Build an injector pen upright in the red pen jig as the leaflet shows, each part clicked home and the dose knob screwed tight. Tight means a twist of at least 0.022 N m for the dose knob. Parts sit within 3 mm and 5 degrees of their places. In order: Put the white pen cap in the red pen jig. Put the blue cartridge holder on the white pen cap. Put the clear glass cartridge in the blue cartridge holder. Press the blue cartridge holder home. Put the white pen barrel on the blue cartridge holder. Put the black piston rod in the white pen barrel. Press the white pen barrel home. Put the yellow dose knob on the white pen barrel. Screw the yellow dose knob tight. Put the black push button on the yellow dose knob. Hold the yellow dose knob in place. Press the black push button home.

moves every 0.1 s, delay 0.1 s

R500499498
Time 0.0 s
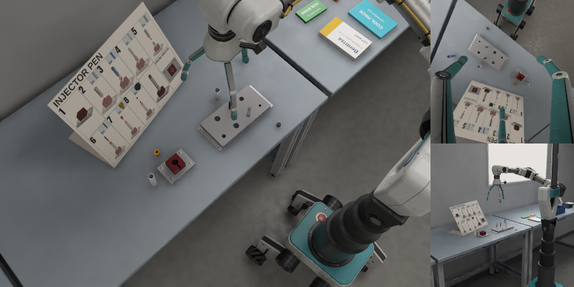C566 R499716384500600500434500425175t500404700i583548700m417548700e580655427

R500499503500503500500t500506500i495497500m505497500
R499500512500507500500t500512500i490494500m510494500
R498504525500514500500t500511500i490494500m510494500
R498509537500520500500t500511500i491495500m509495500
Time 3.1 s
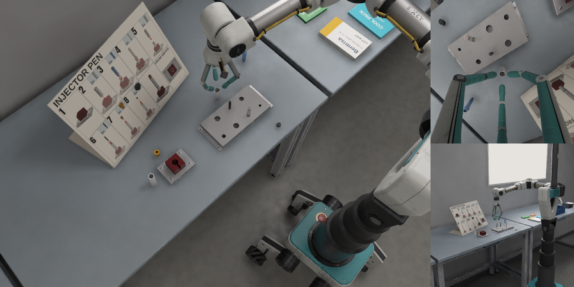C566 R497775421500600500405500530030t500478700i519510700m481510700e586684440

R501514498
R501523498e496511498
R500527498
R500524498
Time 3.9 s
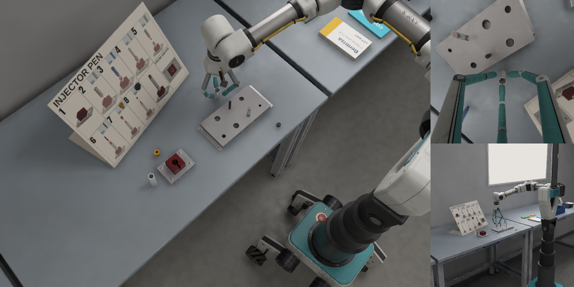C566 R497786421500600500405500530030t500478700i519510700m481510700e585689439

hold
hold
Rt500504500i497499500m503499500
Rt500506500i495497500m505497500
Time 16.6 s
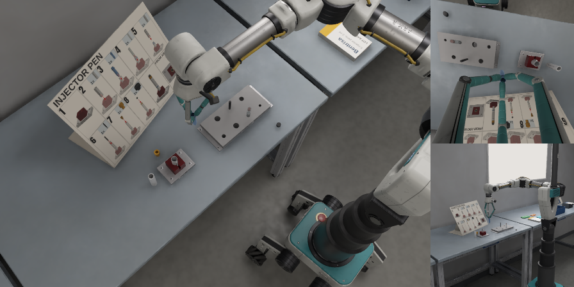C566 R478759382501600500407501464009t500491698i510506699m490506699e565677418

R468501437e469507439
R474506449e476508447
R482511464
R490512480
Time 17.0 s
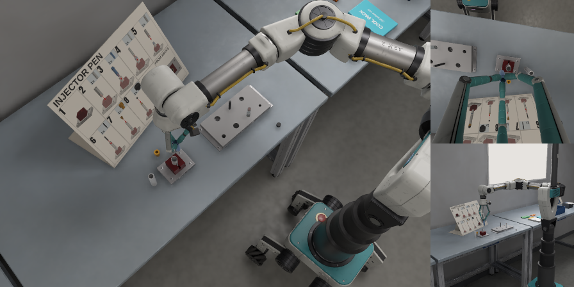C566 R467760362501600500407501464009t500491698i510506699m490506699e553680397

R496508491
hold
hold
hold
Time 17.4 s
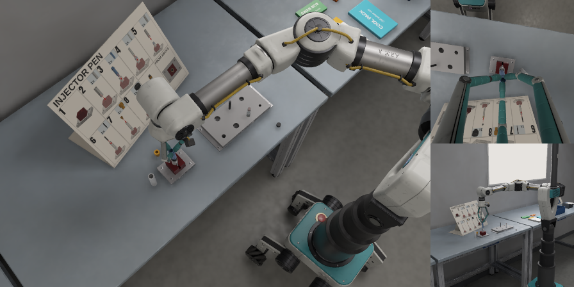C566 R465763358500600500407500464009t500491698i510506699m490506699e551682392

hold
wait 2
R502499501
hold
hold
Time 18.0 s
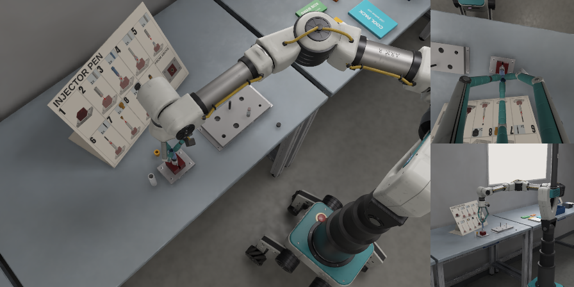C566 R465763359500600500407500464009t500491698i510506699m490506699e551682392

hold
hold
R503501500498500503500t500512496i478490491m522491491
R504503501497500506500
R504505501497500506500
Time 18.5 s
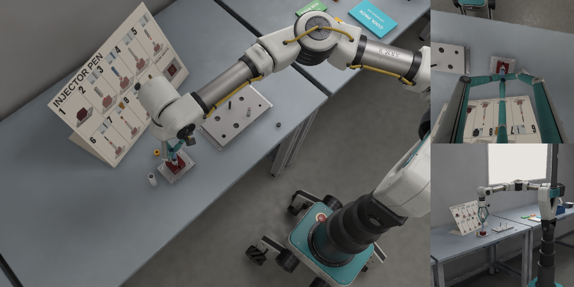C566 R465763359499600500407499464009t500491698i510506699m490506699e551682393

R503506501498500504500
R501508499
R501511498
R500514499
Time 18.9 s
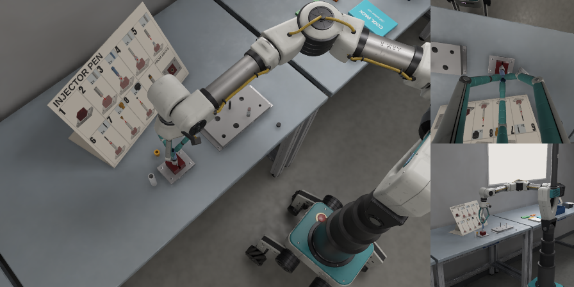C566 R466765359494600497407493464009t500491698i510506699m490506699e554683399

R501517499
R501519499
R501520499
R501518499
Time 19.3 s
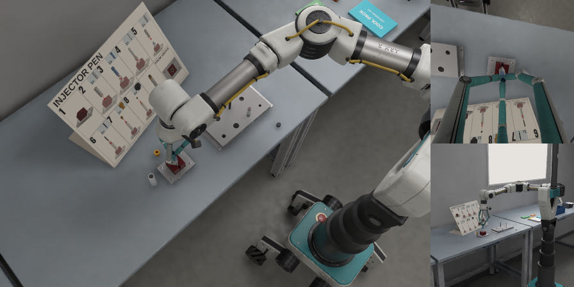C566 R466771359494600497407493464009t500491698i510506699m490506699e554687399

R500515499
R500510499
R501508499
R501508499e499502497
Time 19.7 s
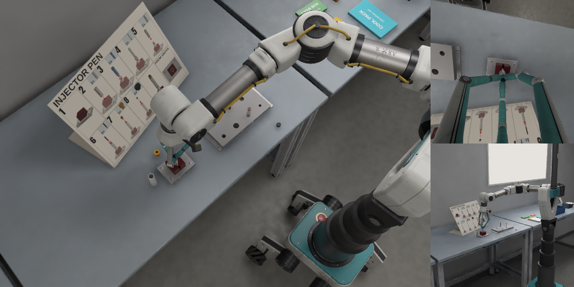C566 R466776359494600497407493464009t500491698i510506699m490506699e553690399

R501510499
R501511499
R501513499
R501514500t500513495i482488492m519488492
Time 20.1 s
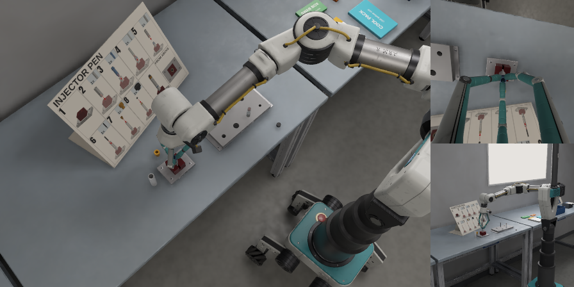C566 R466778359493600497407492464008t500492698i509506698m491507699e553690399

hold
hold
R501511499
R501506499
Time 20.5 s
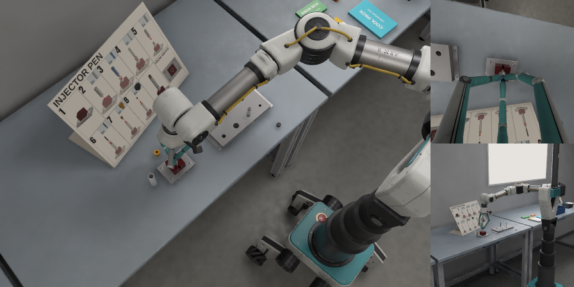C566 R465779359492600497407492464007t500492698i509506698m491507698e553691399

R501502499
R501501499
hold
hold
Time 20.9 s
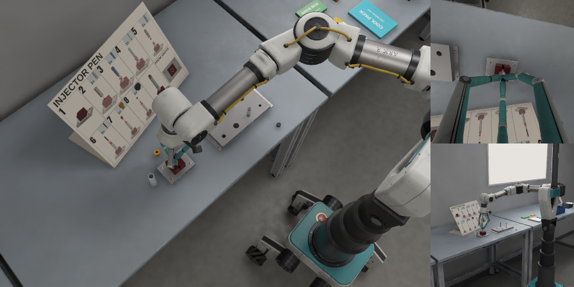C566 R465779359493600497407492464007t500492698i509506698m491507698e553691399

hold
R501500499t500511496i484490493m516489493
R501499499t500502499i493495497m507494497
Rt500492501i504501500m496501500
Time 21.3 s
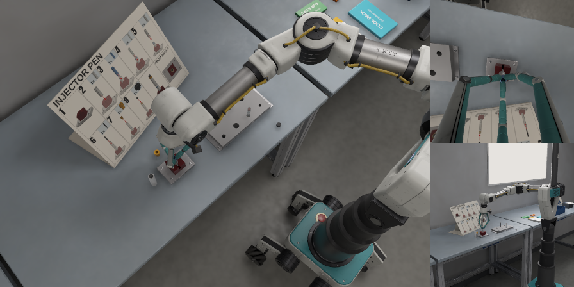C566 R465779359493600497407493464007t500492698i509506698m491507699e553690399

R501498499t500490502i507504501m492503501
Rt500490502i509505502m491504502
R501497499t500496501i505503501m494503501
R501496499m499501500
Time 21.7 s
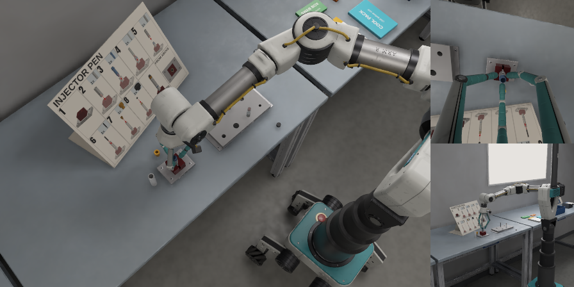C566 R466778359494600497407493464024t500481700i516509699m484509699e553690399

R501493500i499500500
R503487501
R506481504
R518480512501501499500
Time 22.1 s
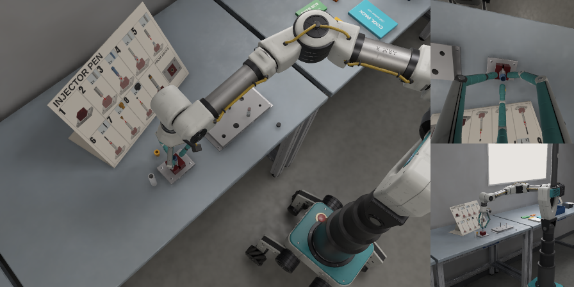C566 R466777359494600497407493464026t500480700i517510700m483510700e553689399

R531484523e518484537
R545489534501501498500e528483551
R553493540500501498500e534484556
R557494543500502498500
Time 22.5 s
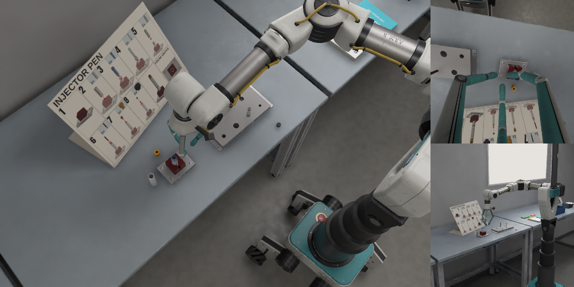C566 R476771367494600498407494465026t500480700i516510700m483510700e559684410

R557496543500502497500
R557498543
R557500542501501497500e546493545
R557501542e548492542
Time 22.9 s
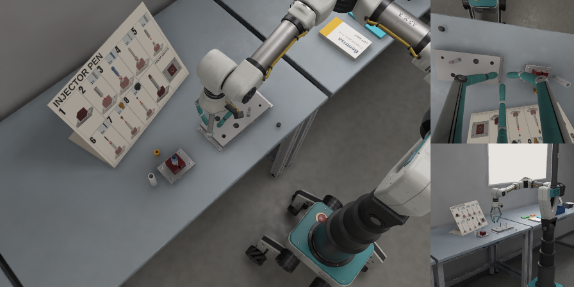C566 R496770382496600498406496466026t500480700i516510700m483510700e574680429

R555502541501501497500
R550502537
R544504532501501497500
R533505524501501498500
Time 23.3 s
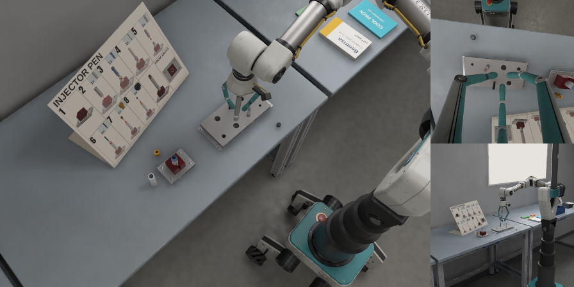C566 R515771396498600499405498467026t500480700i516510700m483510700e591678443

R524506517501501498500
R513504509
R506502503
hold
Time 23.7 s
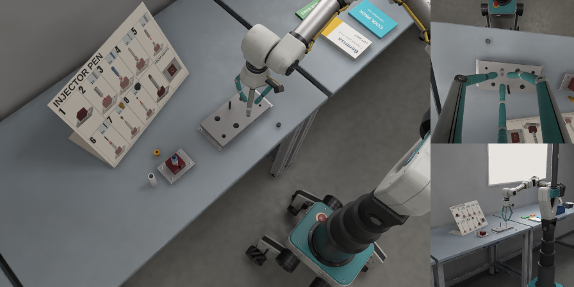C566 R523773402500600500405500468026t500480700i516510700m483510700e600679448

hold
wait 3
R499499498
hold
hold
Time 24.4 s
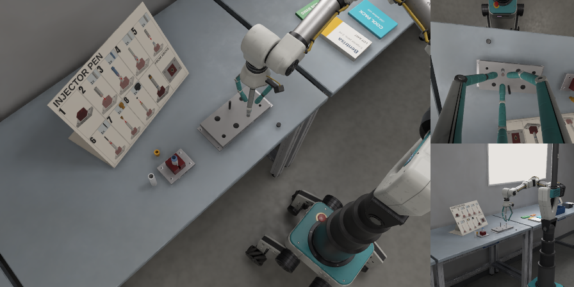C566 R523773402500600500405500468026t500480700i516510700m483510700e600679448

R500499498
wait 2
R500505498
R500511498
R500517498e499509500
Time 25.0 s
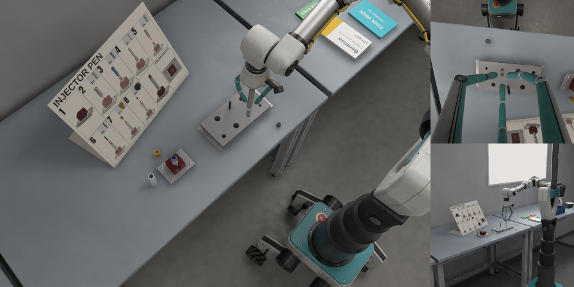C566 R523774402500600500405500468026t500480700i516510700m483510700e599679448

R500518499e497508499
R500516499
R500513499
R500508498
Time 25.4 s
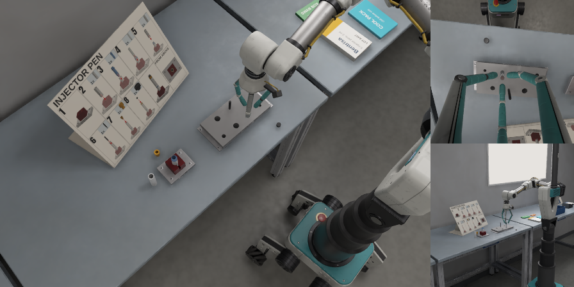C566 R523779402500600500405500468026t500480700i516510700m483510700e598682448

hold
hold
hold
Rt500504500i498498500m502498500
Rt500506500i496497500m504497500
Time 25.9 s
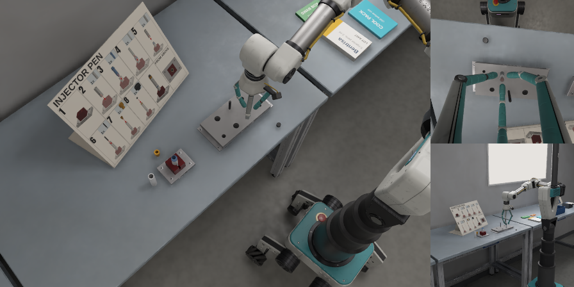C566 R523781402500600500405500468026t500480700i516510700m483510700e598683448

Rt500506500i496497500m504497500
Rt500506500i496497500m504498500
Rt500506500i496498500m504498500
Rt500506500i495498500m504498500
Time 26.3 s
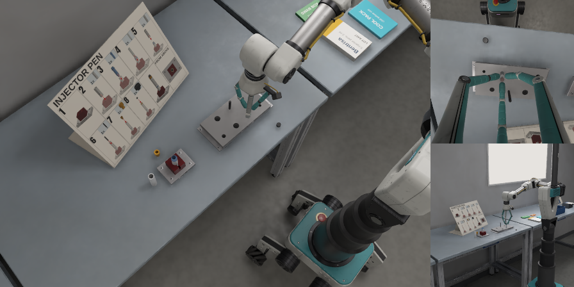C566 R523781402500600500405500468013t500488700i512506700m488507700e598683448

Rt500506500i495498500m505497500
Rt500504498i495497498m505497498
Rt500507496i490494495m510494495
Rt500511495i485491493m515491493
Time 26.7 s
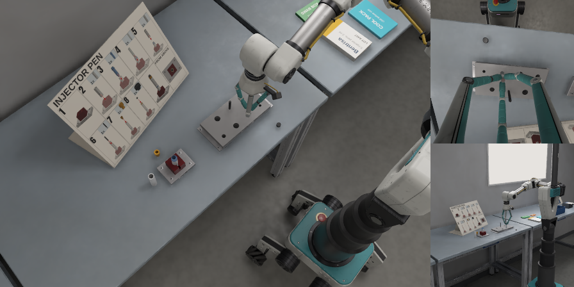C566 R523781402500600500405500468008t500492700i509506700m489506700e598683448

R500498499i486492494
R500490498t500510496
R500481498
R497467496m515492494
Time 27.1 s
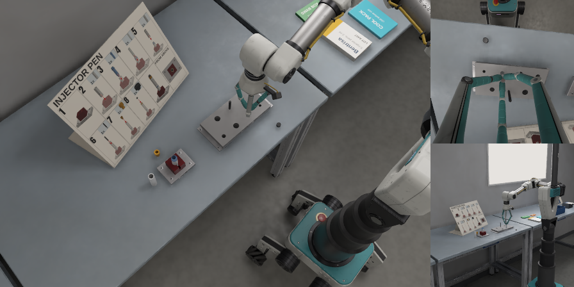C566 R523781402500600500405500468006t500493699i509505699m490506699e598683448

R492458492
R479454482
R465456472e469476477
R454464462
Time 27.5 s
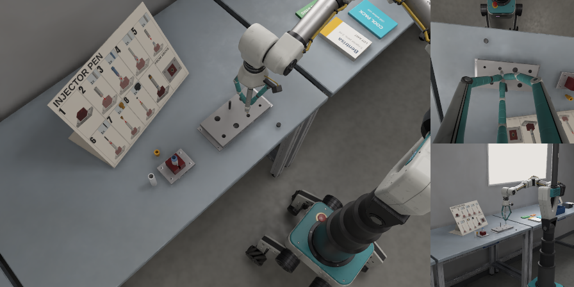C566 R521770401500600500405500468006t500493699i509505699m490506699e597677446

R448470458
R445477455
R444482454
R443488454t500509497i485493494e451501448
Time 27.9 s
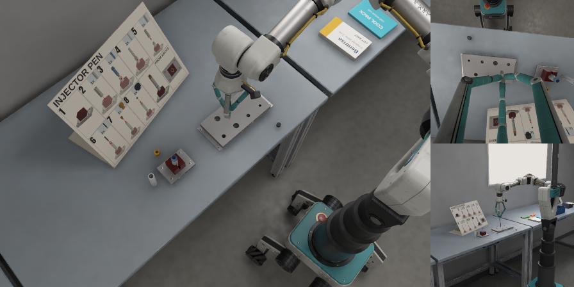C566 R503758388501600500405501468006t500493699i509505699m490506699e581671434

R443491454e454502444
R443495454
R444498454
R449504458
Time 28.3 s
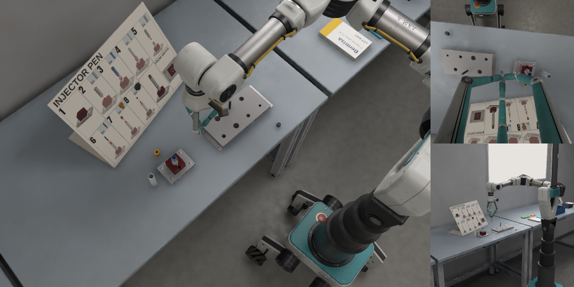C566 R483754373501600500405501468006t500493699i509505699m490506699e564672415

R456509464
R469514474
R482515484
R492512493
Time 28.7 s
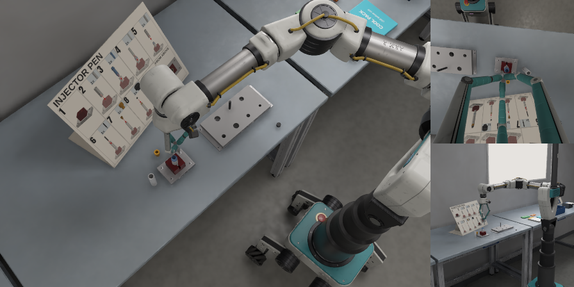C566 R468756361501600500405501468006t500493699i509505699m490506699e552678394

hold
hold
hold
hold
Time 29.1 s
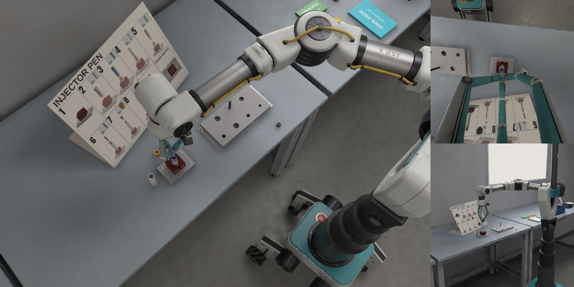C566 R465760358501600500405501468006t500493699i509505699m490506699e551681391

hold
hold
R502498500
hold
R502499500t500508497i485494493m516493493
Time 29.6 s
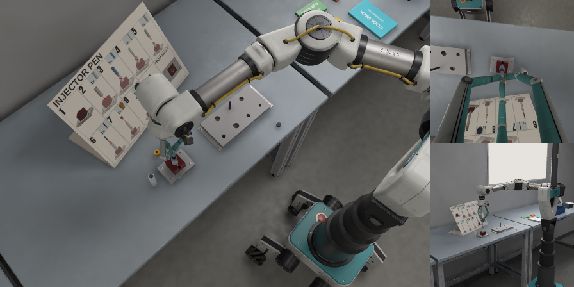C566 R465760359500600500405500468006t500493699i509505699m490506699e551681392

hold
hold
R503501501499500504500
R505503502497500508500e510495529
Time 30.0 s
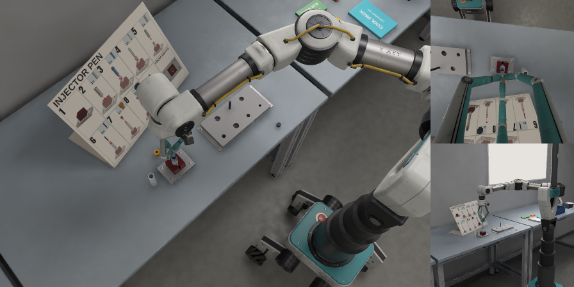C566 R465760359500600500405500468006t500493699i509505699m490506699e551681392

R506505502
R505507501
R502509499
R501512499
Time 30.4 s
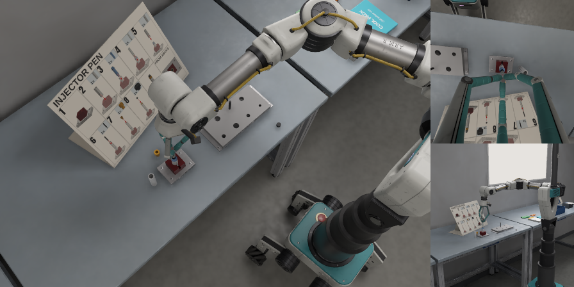C566 R466762359493600498405493468006t500493699i509505699m490506699e554679400

R500515499
R501519499
R501522499
R501524499
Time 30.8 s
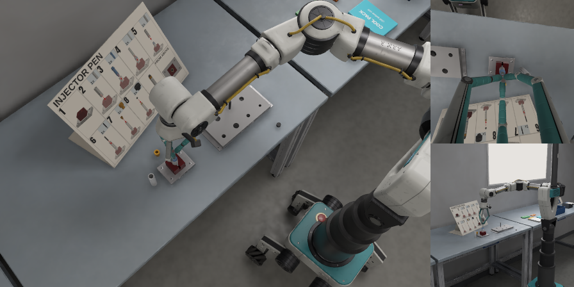C566 R466768359493600497405493468006t500493699i509505699m490506699e554683400

R500522499500500501500
R500518499
R501512498i484495495
R501508499
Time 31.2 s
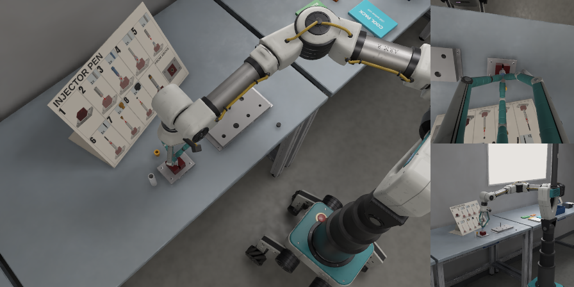C566 R466775359493600497405492468006t500493699i509505699m490506699e554687400

hold
hold
hold
Rt500503499i492497497m508496497
R501499499t500499500i500500501m500500501
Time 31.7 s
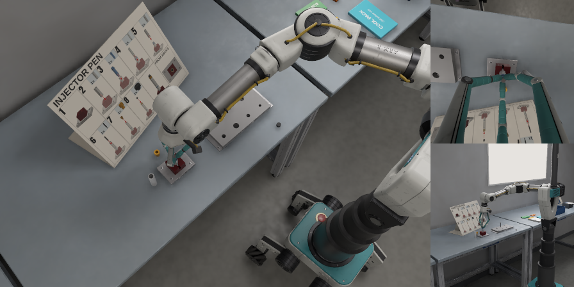C566 R466777359492600497405492468006t500494699i509506699m490506699e554688400

Ri501500500m499500500
R501498499t500499500i501501500m499501500
Rt500498500i501501499m499501499
R500497499t500497500i502502500m498501500
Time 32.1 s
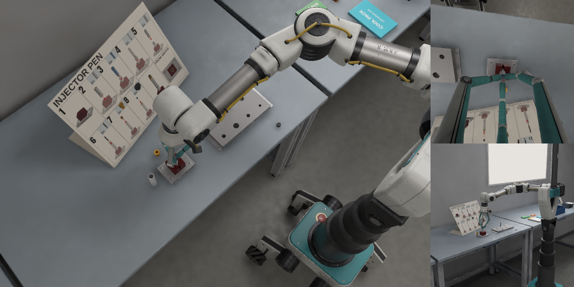C566 R466777359492600497405492468010t500492699i511507700m488508700e554688400

R500496499t500490500i507504500m493504500e498497497
R500493499t500489500e498495497
R501487501500500499500t500492501i505502500m496502500e499493498
R501482505501500498500e500492498
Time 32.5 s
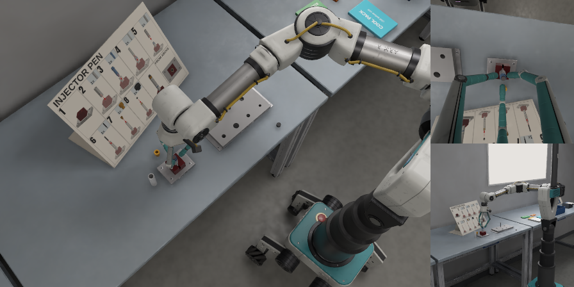C566 R466775359493600497405492468028t500481699i517510699m482511699e554687400

R502481518501500497500m500499500e502492503
R502484531502500497500e504494508
R503490541502500496500e505496510
R504497542501500496500
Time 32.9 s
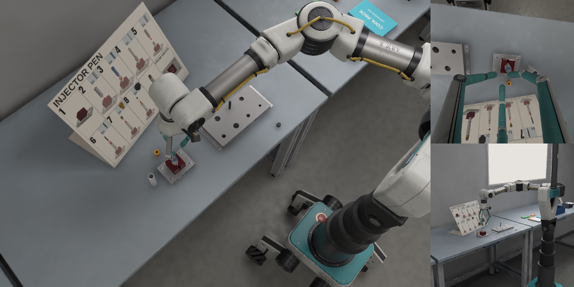C566 R466770366496600499405495468030t500479700i518511699m481511699e554684401

R503504534501500496500
R503508524
R502507512
hold
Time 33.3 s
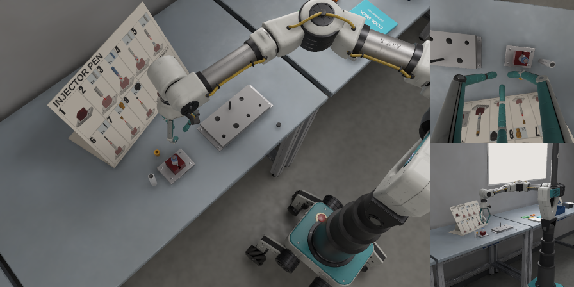C566 R468771378500600499405500468030t500479700i518511699m481510699e556685404

R501500500501500500500
hold
R500499499
hold
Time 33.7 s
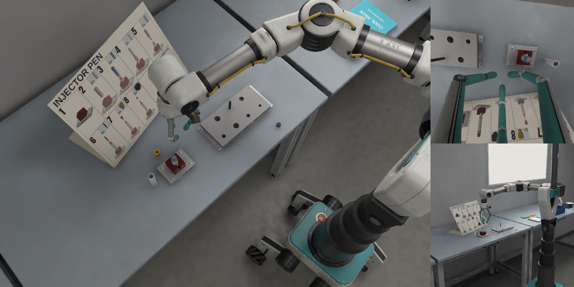C566 R468772379500600500405500468030t500479700i518511699m481510699e556686405

B500501500
B498508500
B495522500
B492538500
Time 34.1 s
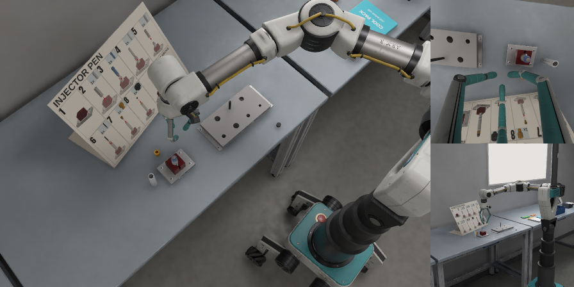C566 R468771378500600500405499468030t500479700i518511699m481510699e555686403

B490551499
B489557499
B489557500
B490551500
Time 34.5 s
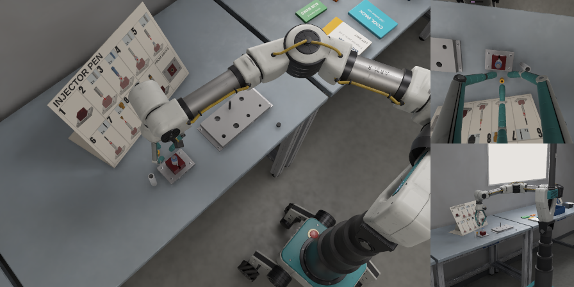C566 R456772358500600500405500468030t500479700i518511699m481510699e545686384

B491540500
B494525500
B498510500
hold
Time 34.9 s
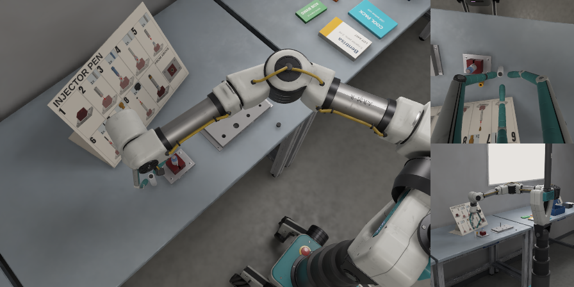C566 R447772343500600501405501468030t500479700i518511699m481510699e537686371

hold
hold
hold
hold
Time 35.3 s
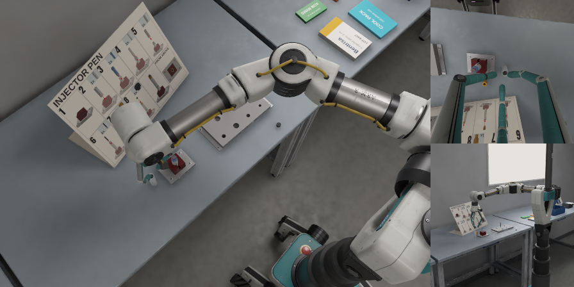C566 R449771347500600500405499468030t500479700i518511699m481510699e538685373

hold
hold
hold
hold
